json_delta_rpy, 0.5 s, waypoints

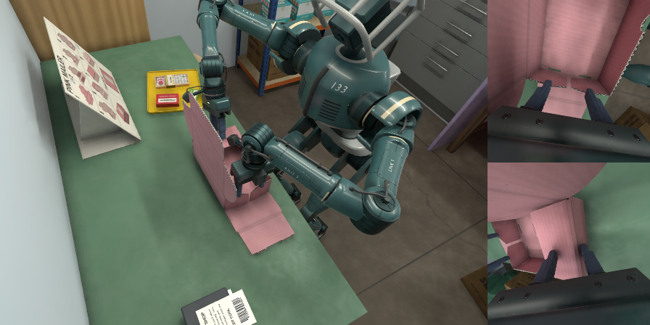R 415 -112 85, 11 40 -91, -3 -91 -40, 45. L 445 117 84, 0 0 -100, -100 8 0, 64. Base. Camera 767 487 823, -38 -49 -79, -84 54 7

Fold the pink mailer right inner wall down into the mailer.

{"right": {"position": {"x": 2.9, "y": 5.1, "z": -6.5}, "rotation": {"roll": -5.1, "pitch": 1.8, "yaw": -0.9}, "grip": 0.45}, "left": {"position": {"x": -0.1, "y": 0.0, "z": -3.7}, "rotation": {"roll": 0.0, "pitch": -0.3, "yaw": 0.6}}, "base": {"forward": 0.4, "left": 0.0, "turn_left": 0.0}}
